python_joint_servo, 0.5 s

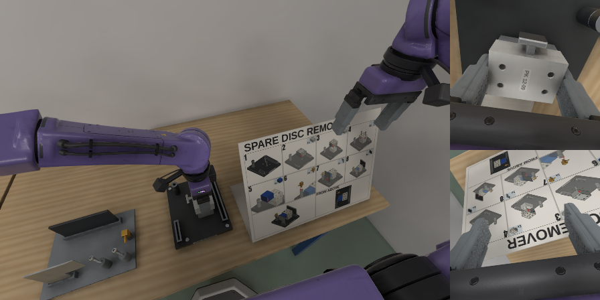R joints 170 81 47 115 10 -164 116, 353 -383 303, 0 0 -100, 10 99 0, 94. L joints 123 12 61 108 -42 -74 16, 392 -15 76, 0 0 -100, 100 8 0, 80. Torso joints 716. Base. Camera 126 -19 578, 63 -16 -76, -24 -97 0
right.servo_j([2.961, 1.418, 0.820, 2.000, 0.167, -2.858, 2.017])
right.gripper.move(0.094)
left.servo_j([2.149, 0.207, 1.062, 1.893, -0.732, -1.284, 0.280])
left.gripper.move(0.080)
torso.move(0.716)
base.move(0.000, 0.000, 0.000)

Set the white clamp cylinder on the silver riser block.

left.servo_j([2.149, 0.207, 1.061, 1.892, -0.732, -1.283, 0.279])
left.gripper.move(0.094)
base.move(0.000, 0.000, 0.001)
